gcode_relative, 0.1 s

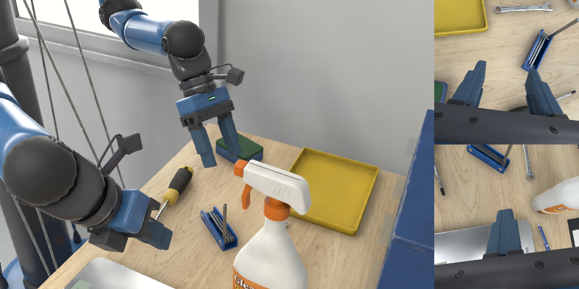R 556 -298 120, 30 53 -79, 94 -1 35, 0. L 527 -45 101, 49 -24 -84, -32 -94 8, 56. Camera 841 -689 598, -37 75 -55, 89 45 1

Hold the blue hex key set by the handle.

T1 G91 G1 X4.4 Y8.5 Z-3.5 A4.6 B2.3 C-3.5 S0.0
T2 G91 G1 X-1.0 Y-9.5 Z-5.5 A-0.6 B-2.4 C-0.8 S56.0
